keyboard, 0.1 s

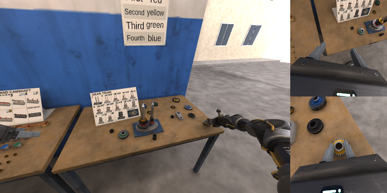R 570 637 649, -2 71 70, 100 0 2, 32. L -495 335 278, 14 77 63, 98 0 -21, 80. Base. Head -11 30. Camera 1451, 0 50 87, 100 0 0

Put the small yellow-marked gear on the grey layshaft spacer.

R> a16 r9 s1 x20
